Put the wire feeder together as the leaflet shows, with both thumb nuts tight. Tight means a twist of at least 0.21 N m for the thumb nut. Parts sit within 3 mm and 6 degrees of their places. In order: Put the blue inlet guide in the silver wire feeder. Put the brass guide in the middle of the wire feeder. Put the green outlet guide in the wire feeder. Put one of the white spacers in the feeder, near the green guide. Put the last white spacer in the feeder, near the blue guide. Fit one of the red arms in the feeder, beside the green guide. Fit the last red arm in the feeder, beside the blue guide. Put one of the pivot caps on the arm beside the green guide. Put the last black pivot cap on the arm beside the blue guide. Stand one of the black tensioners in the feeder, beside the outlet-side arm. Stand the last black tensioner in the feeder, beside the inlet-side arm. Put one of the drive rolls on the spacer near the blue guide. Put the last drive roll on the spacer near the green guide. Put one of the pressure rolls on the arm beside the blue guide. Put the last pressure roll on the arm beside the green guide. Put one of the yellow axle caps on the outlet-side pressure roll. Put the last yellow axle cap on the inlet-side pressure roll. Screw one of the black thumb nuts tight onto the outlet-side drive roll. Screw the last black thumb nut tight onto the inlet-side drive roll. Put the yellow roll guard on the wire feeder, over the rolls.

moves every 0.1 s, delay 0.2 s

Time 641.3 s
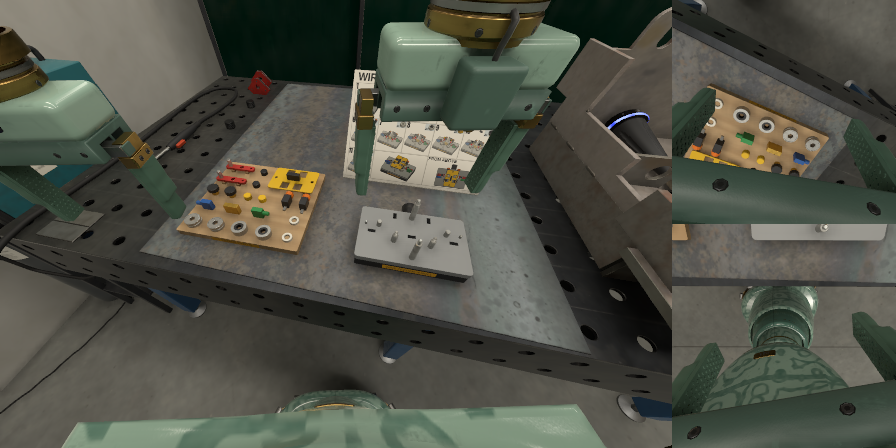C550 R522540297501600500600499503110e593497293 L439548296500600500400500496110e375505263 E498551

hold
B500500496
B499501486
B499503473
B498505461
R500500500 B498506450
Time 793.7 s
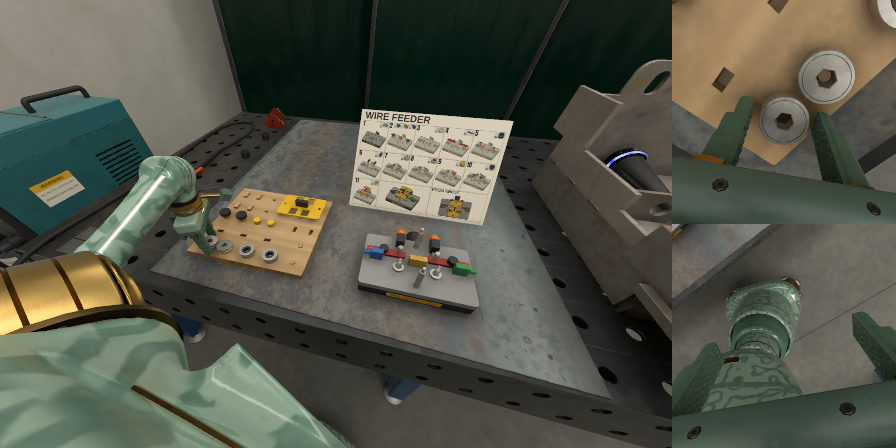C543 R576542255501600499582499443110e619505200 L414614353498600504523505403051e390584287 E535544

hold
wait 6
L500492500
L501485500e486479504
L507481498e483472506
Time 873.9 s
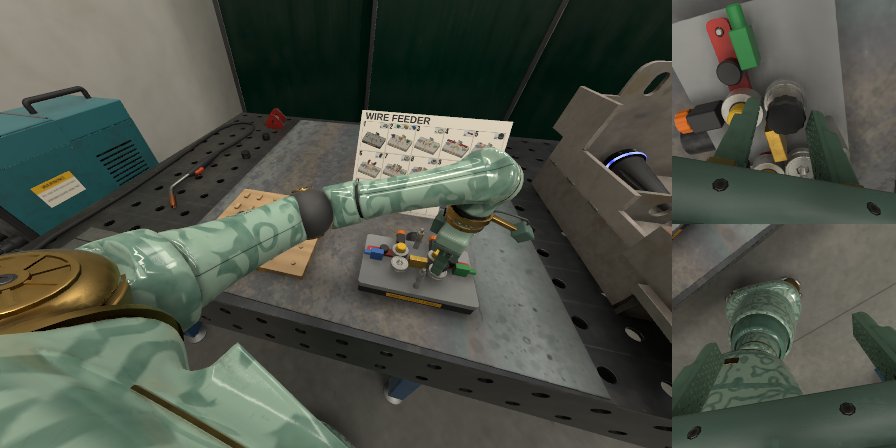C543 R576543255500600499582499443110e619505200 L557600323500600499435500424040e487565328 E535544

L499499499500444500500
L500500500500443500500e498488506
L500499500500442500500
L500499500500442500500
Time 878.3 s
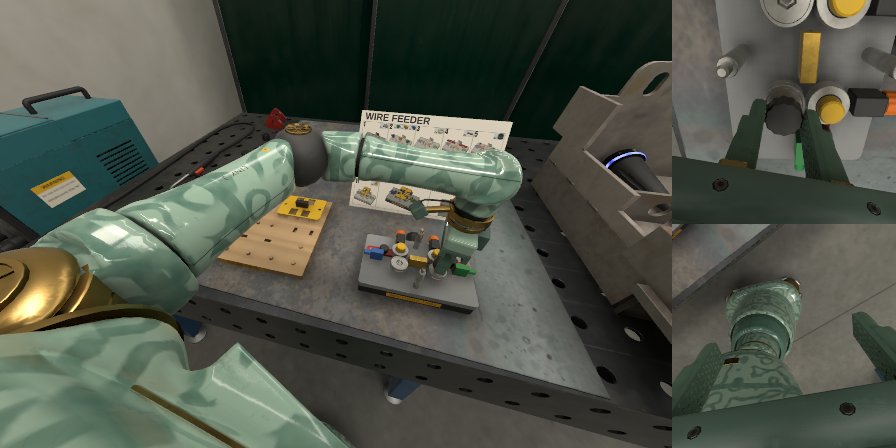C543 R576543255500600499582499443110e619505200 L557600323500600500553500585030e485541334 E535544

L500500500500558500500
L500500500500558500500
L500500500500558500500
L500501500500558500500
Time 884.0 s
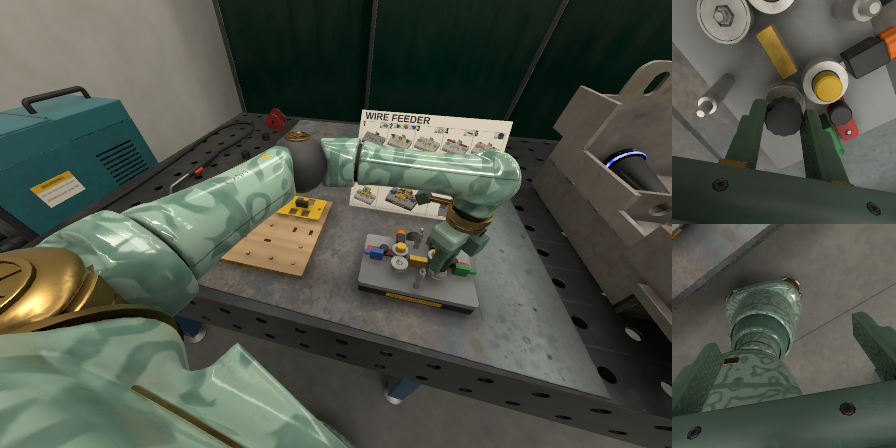C543 R576542255500600499582499443110e619505200 L557600323500600500590500544030e485544334 E535544

L500499500500553500500
L500499500500553500500
L500499500500554500500
L500499500500554500500
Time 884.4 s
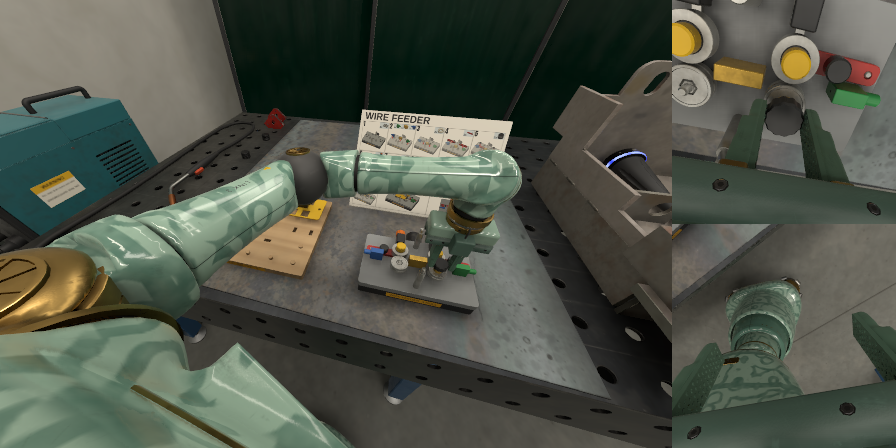C543 R576542255500600499582499443110e619505200 L557600323500600500597499475030e485550333 E535544

L499499500500554500500e501517495
L499500500500554500500
L499500500500554500500
L499500500500551500500
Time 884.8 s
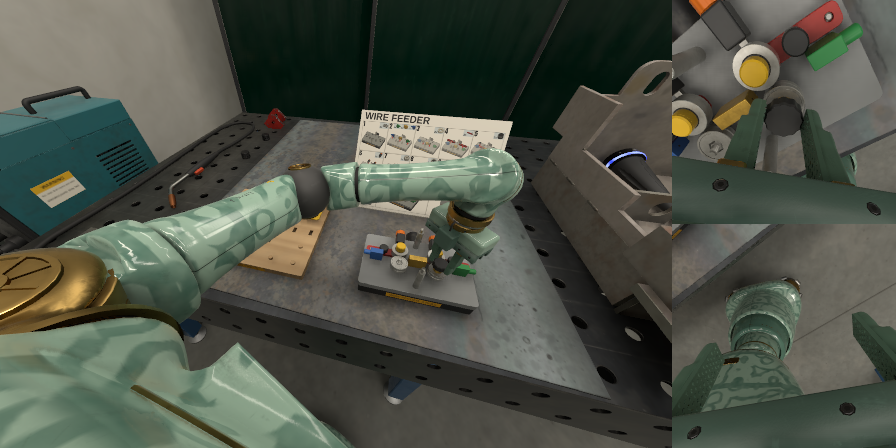C543 R576542255500600499582499443110e619505200 L557600323500600499540499408031e486556332 E535544

L499500500500532500500
hold
L499500501500502500500
hold
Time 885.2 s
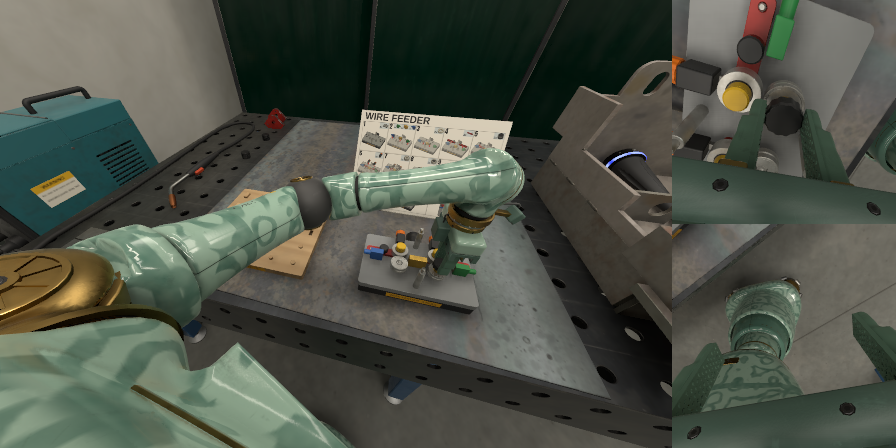C543 R576542255500600499582499443110e619505200 L557600323500600499483499401030e487561330 E535544

hold
L499500501501507500500
L499500501501515500500
L499500501500517500500
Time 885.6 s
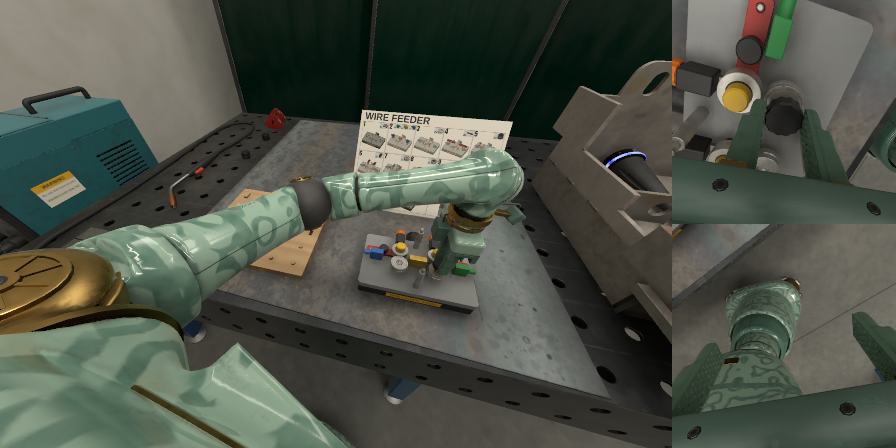C543 R576542255500600499582499443110e619505200 L557600323500600499482499402030e487561330 E535544

L499500501500516500500
L499500501500510500500
hold
hold
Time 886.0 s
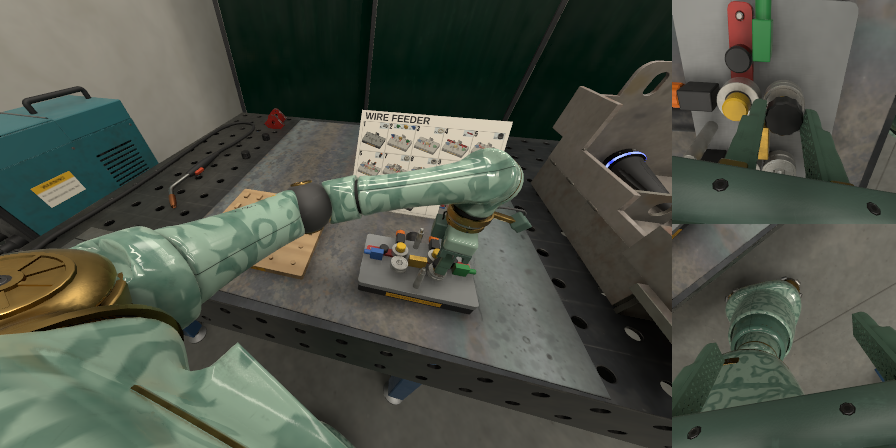C543 R576542255500600499582499443110e619505200 L557600323501600499460500408030e487562329 E535544

L499500501501501501510
L499500501501501501507
L500500499
hold
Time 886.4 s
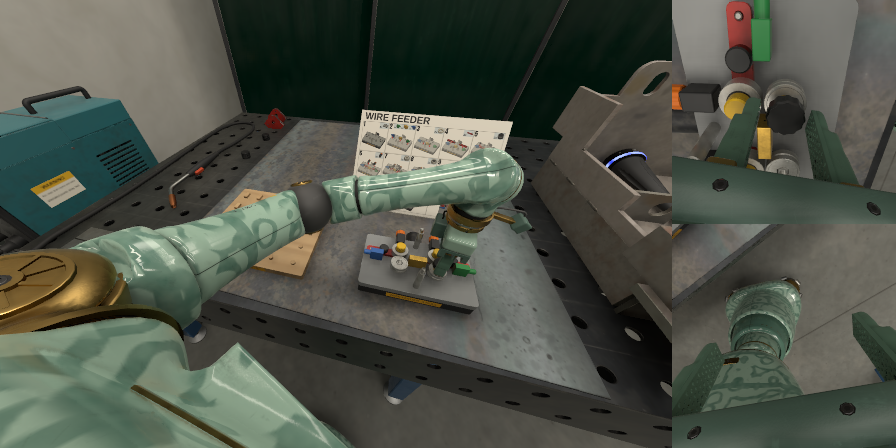C543 R576542255500600499582499443110e619505200 L557600323500600500457500410040e487562329 E535544

L500498499
L500493499
L498487500500499499500
L493481503500495499500
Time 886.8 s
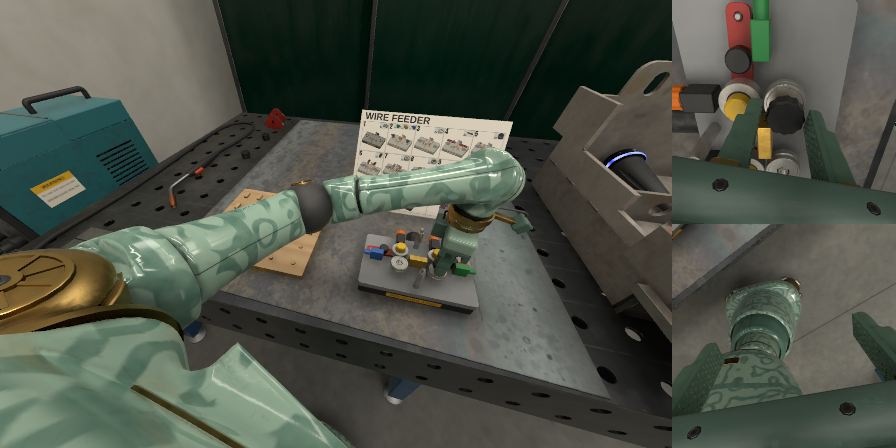C543 R576542255500600499582499443110e619505200 L557599323500600500457500410037e487562329 E535544

L486479506500490500508
L471485512500479500500
L457494518499468500500
L450501521499463500500
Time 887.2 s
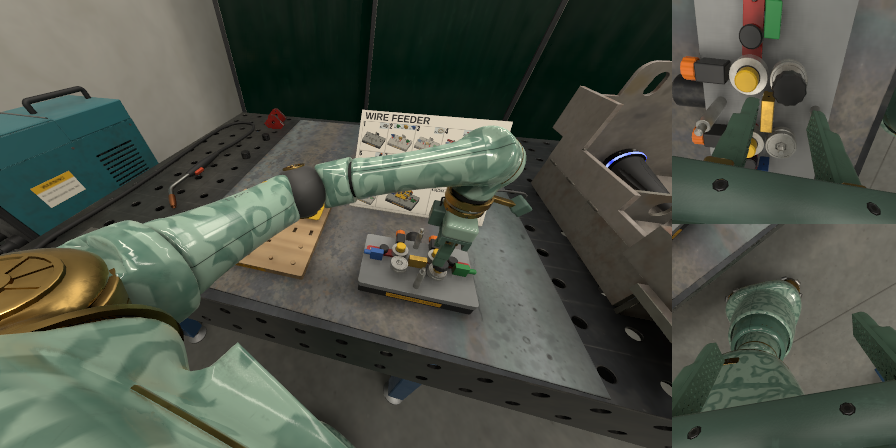C543 R576542255500600499582499443110e619505200 L553591325501600500468501405045e484556332 E535544

L449505521500462501500e448496514
L448507521499462501500
L448508521499462501500
L448508521500462501500
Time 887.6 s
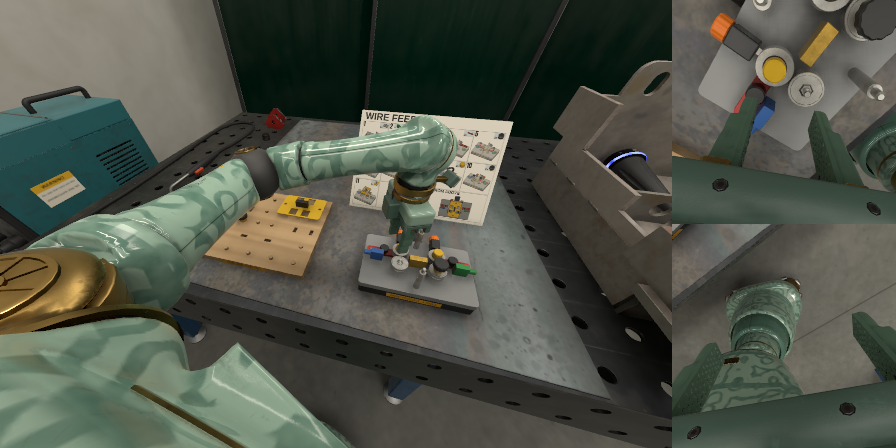C543 R576542255500600499582499443110e619505200 L532592334501600500523500403045e463552340 E535544

L448507522500462500500
L449507522500462500500
L449507521500462501500
L449507521500462501500
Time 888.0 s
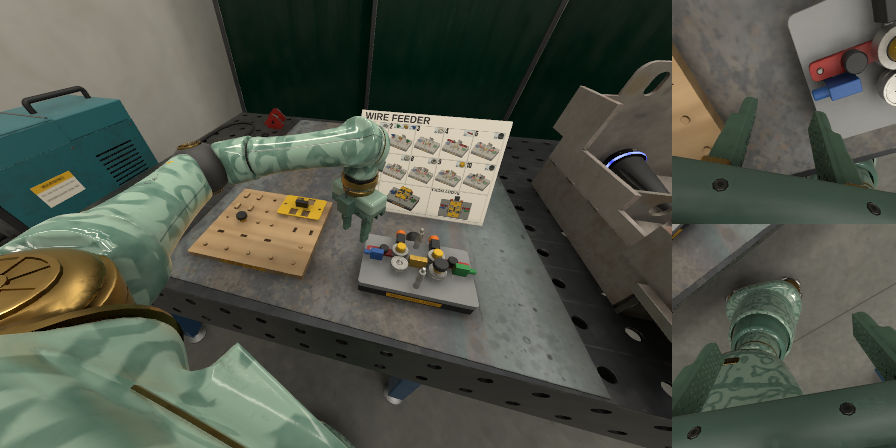C543 R576542255500600499582499443110e619505200 L512595343501600500567500426045e439550341 E535544

L449507521500462500500
L449507521500463500500
L449507521500463501500
L449507521500463501500
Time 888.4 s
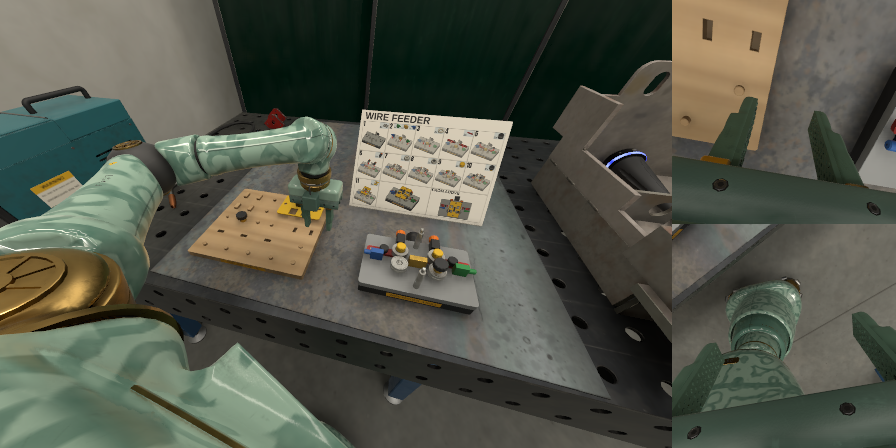C543 R576542255500600499582499443110e619505200 L487599354501600500599499483045e418548336 E535544

L450507521500463500500
L450507521500463500500
L449507521500462500500
L450506521500463500500
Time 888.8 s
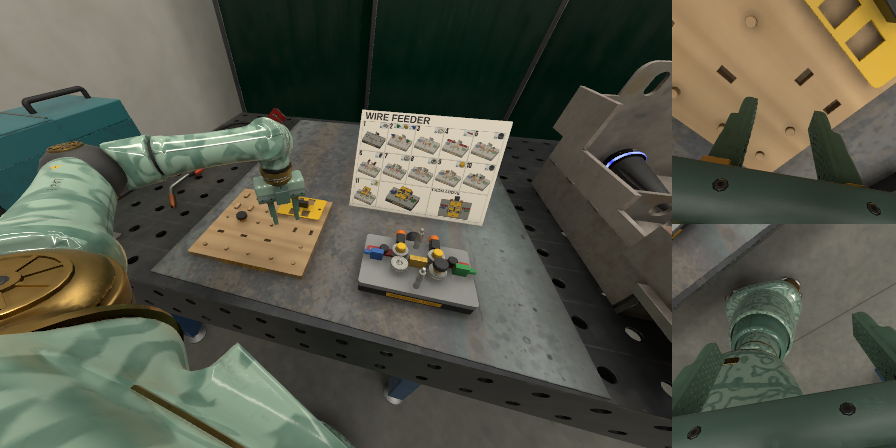C543 R576542255500600499582499443110e619505200 L465602363500600500592500540045e403545327 E535544

L450506521500463501500
L452506520501464501500
L455506518501467501500
L466506514501475500500
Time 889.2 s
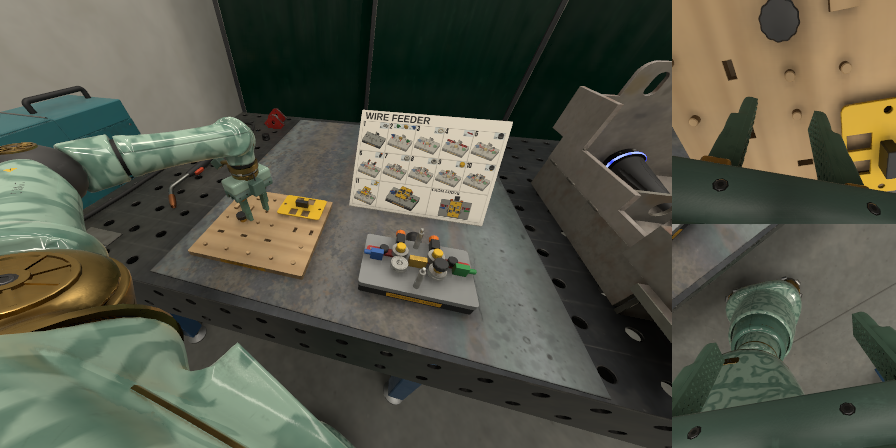C543 R576542255500600499582499443110e619505200 L442605373500600500555500583045e395542320 E535544

L478506509500484500500
L489503505500492501500
hold
hold
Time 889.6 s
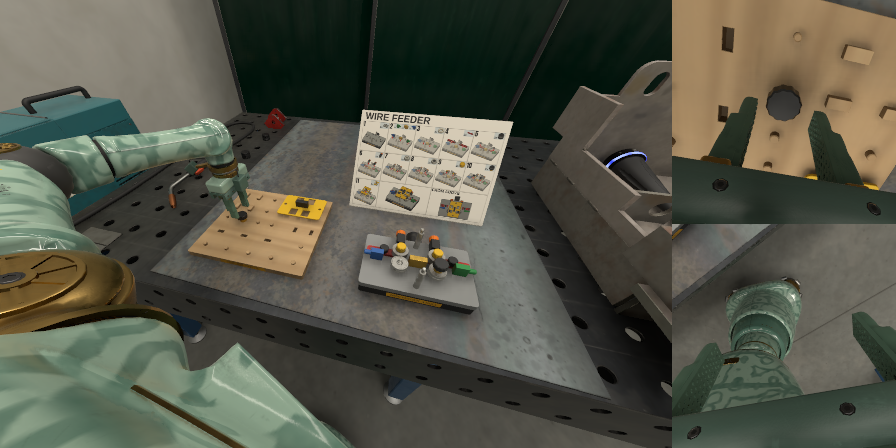C543 R576542255500600499582499443110e619505200 L430608379500600500526500597045e392541318 E535544

hold
hold
L500504499
L500508498500499499500
L500510498
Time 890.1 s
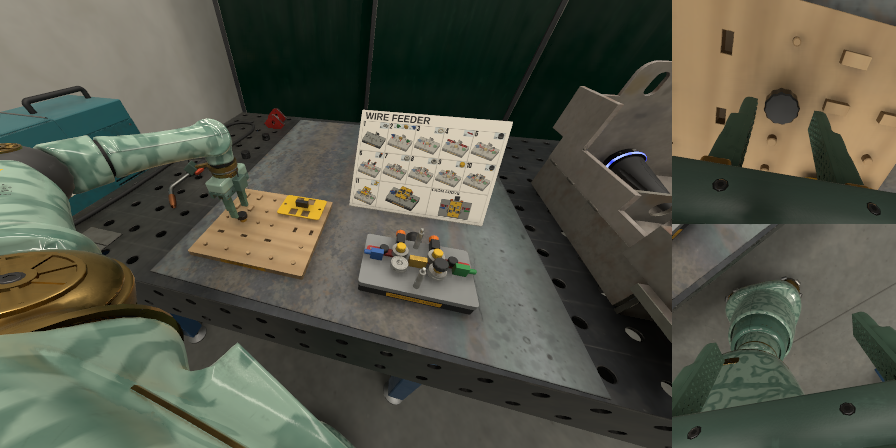C543 R576542255500600499582499443110e619505200 L429608379499600500524500597045e392541318 E535544

L500509499
L501505500
hold
hold
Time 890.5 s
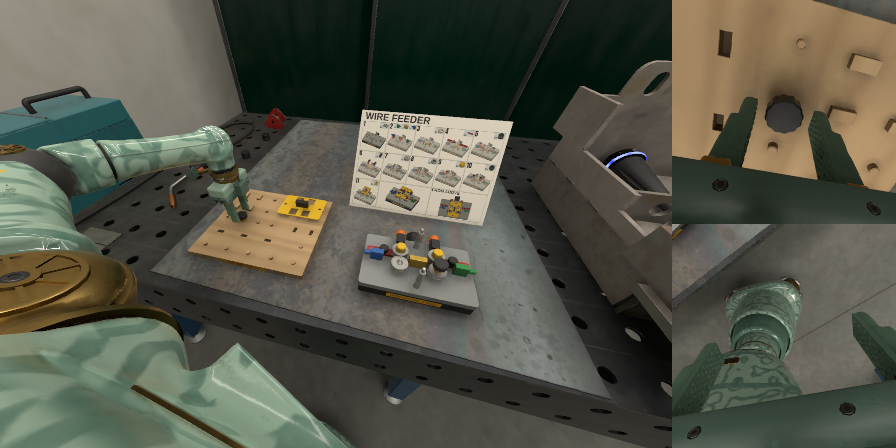C543 R576542255500600499582499443110e619505200 L429612379500600500523500597045e392541318 E535544

L500499499501501500476
hold
L499500500500500500500
hold
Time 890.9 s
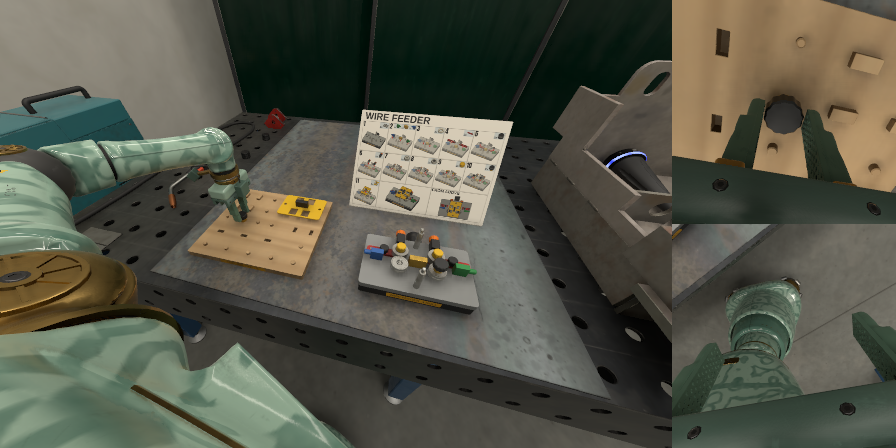C543 R576542255500600499582499443110e619505200 L429613378500600501524499597030e392541318 E535544

hold
hold
L500493500
L501486499500499500500
L508481496500495500500
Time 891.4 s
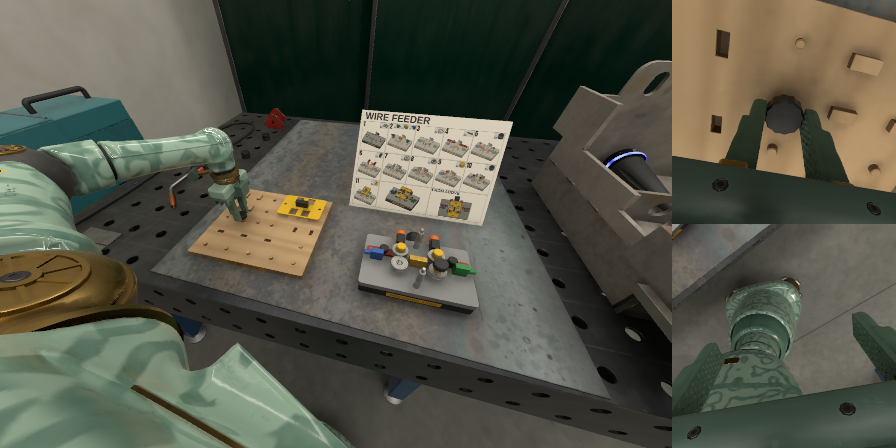C543 R576542255500600499582499443110e619505200 L429613379500600501523499597030e392541318 E535544

L517481491500490500500
L531486485500482500500
L544491480500475500500
L550494477499472500500
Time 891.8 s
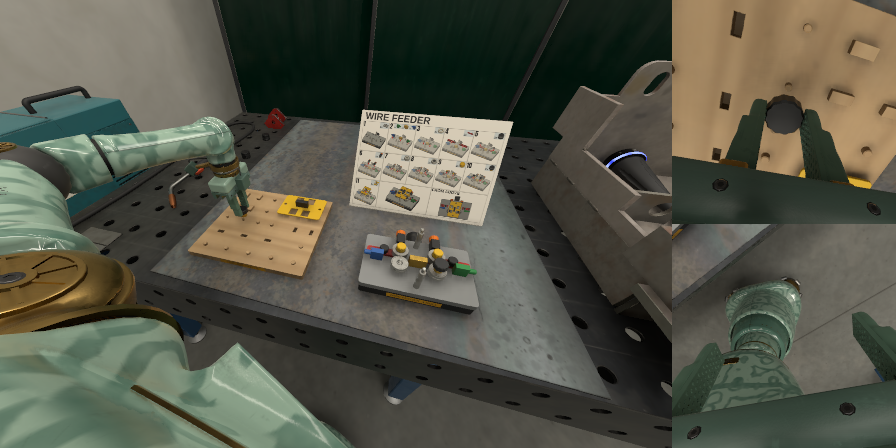C543 R576542255501600499582499443110e619505200 L433606377500600501515499599030e391540317 E535544

L551494477499471500500
L551494477500471500500
L551494476500471499500e523502519
L551495476500471499500e527503520
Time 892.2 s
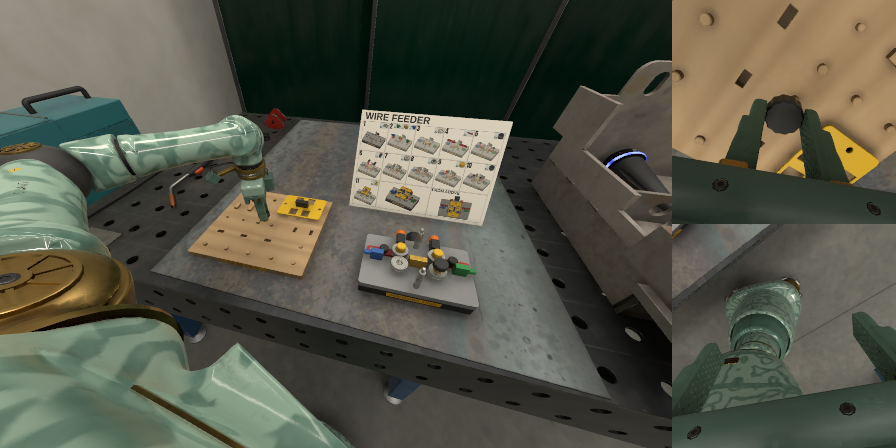C543 R576542255501600499582499443110e619505200 L451603369500600501480499598030e396543322 E535544

L551494476500471499500e529503520
L551494476499471499500
L551494477500471499500
L550494476500470500500
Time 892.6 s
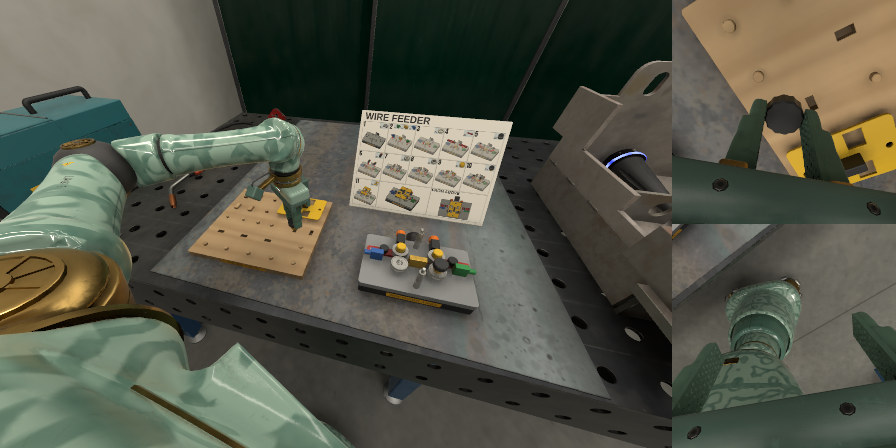C543 R576542255501600499582499443110e619505200 L476600357500600501436499577030e408544331 E535544

L550494476500470499500
L550494477500471499500
L550494477500471499500
L551494476500471499500
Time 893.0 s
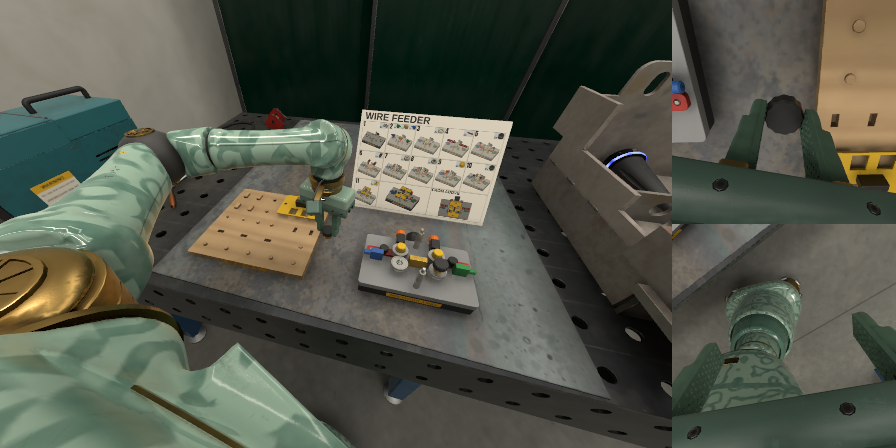C543 R576542255501600499582499443110e619505200 L498598346500600501409499541030e426543339 E535544

L551494476500471499500
L549494477500472499500
L545495479500474499500
L534499484500480499500
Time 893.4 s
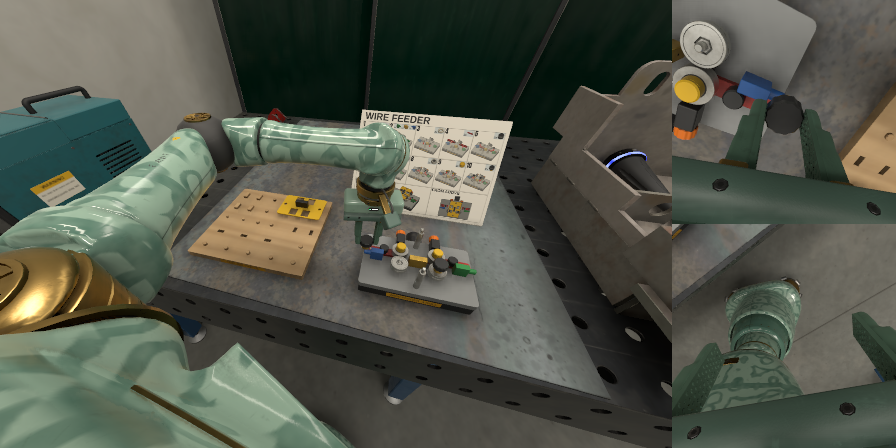C543 R576542255501600499582499443110e619505200 L521595336499600500400499498030e449539343 E535544

L521503490500487499500
L510503495500493499500
L503501499500498499500
hold
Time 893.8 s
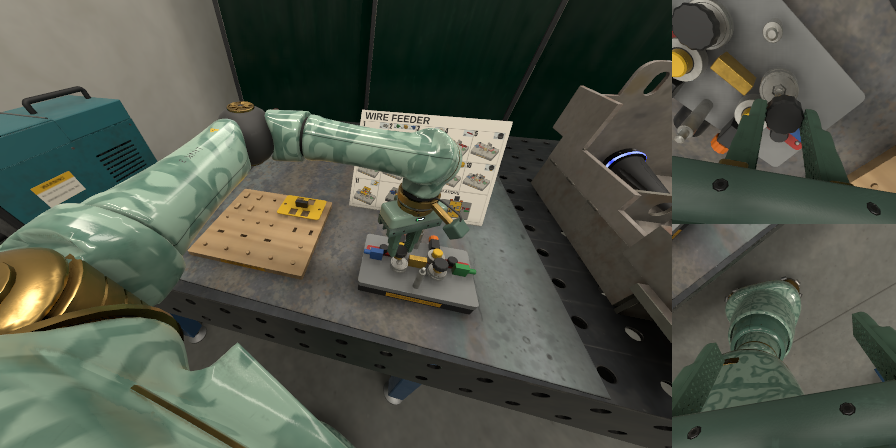C543 R576542255500600499582499443110e619505200 L536595329499600500405499468030e465535341 E535544

L499499499
L499499499
L500502500
L500505500500500499500
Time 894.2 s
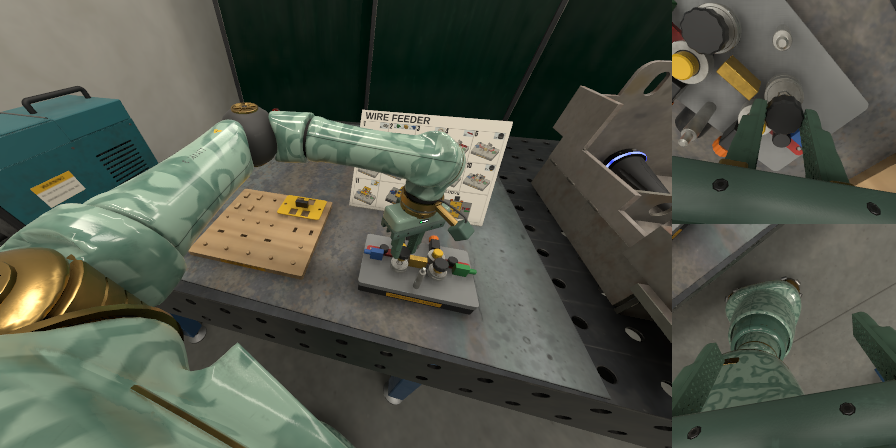C543 R576542255500600499582499443110e619505200 L537595328500600500406500466030e465535341 E535544

L500506500
L500505500
L499504500e500507500
L499504500
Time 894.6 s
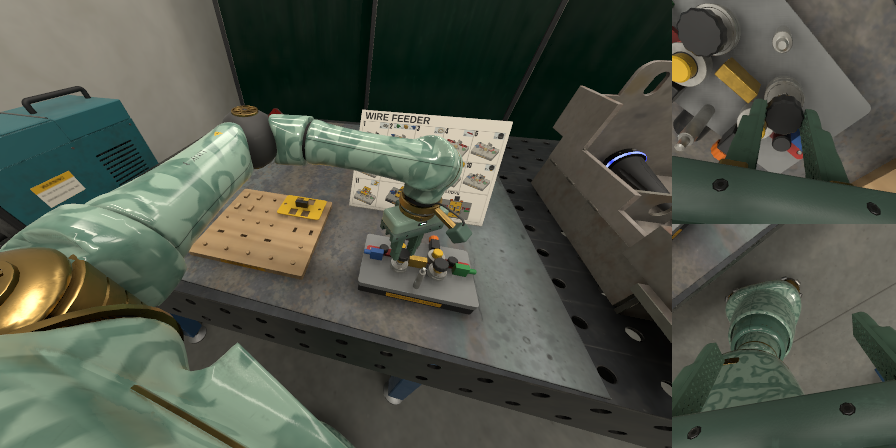C543 R576542255500600499582499443110e619505200 L537597328501600500406501466030e465537341 E535544

L500503500
hold
hold
L500502500500524500504
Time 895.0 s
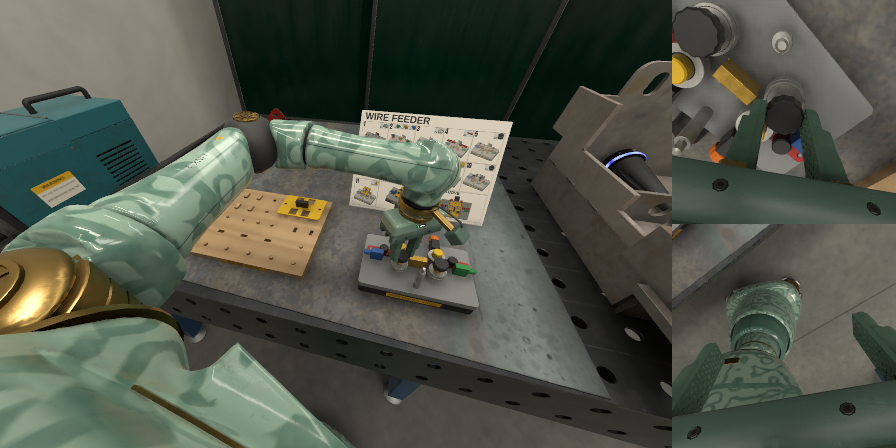C543 R576542255500600499582499443110e619505200 L537598328501600500406501466030e465539342 E535544

L500501500500549500500
L500501500500558500500
L500501500500559500500
L500501500500559500500e501520498
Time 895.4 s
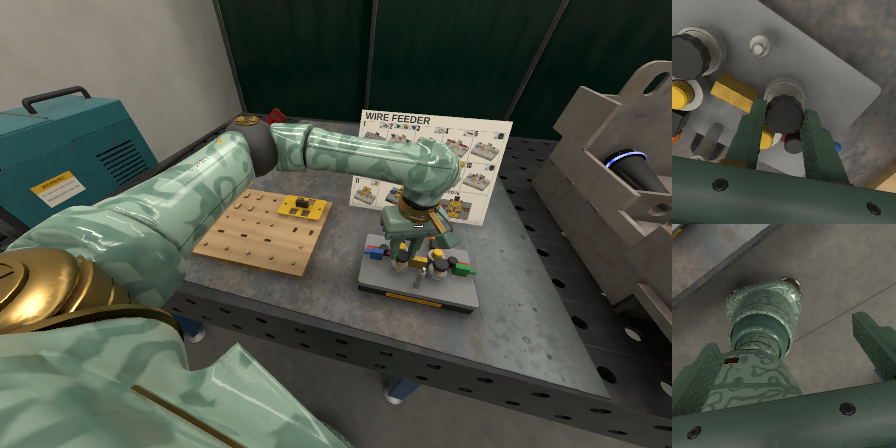C543 R576542255500600499582499443110e619505200 L537598328501600500400501502030e465541341 E535544

L500501500500558500500
L500501499500558500500
L500501499501559500500
L500501499501559499500e501519496
